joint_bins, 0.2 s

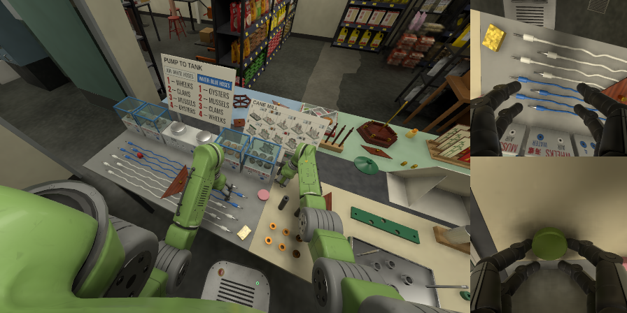R joints -4 22 24 43 159 104 -18, 604 -111 869, 4 21 -98, -98 20 0, 45, tips 19 -29 146, 18 32 146, -18 21 144, -18 -21 144. L joints -5 -37 69 85 110 159 25, 387 170 999, 0 0 -100, 0 100 0, 80, tips 18 48 146, 18 -48 146, -18 -48 147, -18 48 147. Torso joints 817. Base. Camera 106 18 1656, 59 15 -79, 24 -97 0

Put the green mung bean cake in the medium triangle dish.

128 128 128 128 128 128 128 62 127 119 130 128 142 131 128 142 132 128 114 132 128 128 128 128 128 128 128 162 128 128 128 128 128 128 128 128 128 128 128 128 128 128 128 128
